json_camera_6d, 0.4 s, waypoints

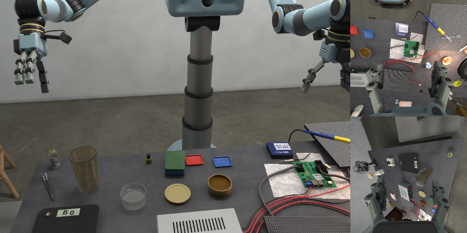R -377 -76 826, 11 99 -11, 0 11 99, 101. L 427 -74 868, 0 84 54, 99 -6 9, 104. Camera 696, 0 -84 -54
{"right": {"position": [-0.377, -0.076, 0.826], "rotation": [-0.994, 0.109, -0.014, -0.002, 0.112, 0.994], "gripper": 0.101}, "left": {"position": [0.427, -0.074, 0.868], "rotation": [-0.113, -0.533, 0.839, 0.994, -0.063, 0.093], "gripper": 0.104}}

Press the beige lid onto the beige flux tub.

{"right": {"position": [-0.321, 0.020, 0.834], "rotation": [-0.896, 0.164, 0.412, 0.421, 0.017, 0.907], "gripper": 0.094}, "left": {"position": [0.427, -0.074, 0.868], "rotation": [-0.113, -0.533, 0.839, 0.994, -0.062, 0.094], "gripper": 0.104}}
